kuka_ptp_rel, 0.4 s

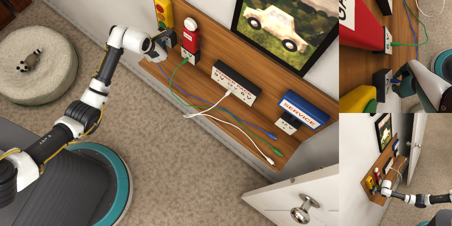R joints 49 2 64 -4 -85 140, 698 -270 108, 77 31 -57, -33 -57 -75, 4, tips 9 36 123, 15 65 126, 7 45 63, -10 43 56, -22 42 51. Torso joints 349. Base. Camera 177 -639 1105, 25 20 -95, 44 -90 -7

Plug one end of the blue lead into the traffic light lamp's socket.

PTP_REL {A1 -4.26, A2 2.59, A3 12.58, A4 2.43, A5 -8.86, A6 -3.88}
GRIP(16.7)
SET_thumb({thumb_x 5.5, thumb_y -7.0, thumb_z 1.2})
SET_index({index_x 1.2, index_y 3.9, index_z -0.6})
SET_middle({middle_x -0.9, middle_y -0.9, middle_z 7.4})
SET_ring({ring_x 0.0, ring_y -2.1, ring_z 5.8})
SET_little({little_x 0.9, little_y -2.0, little_z 5.1})
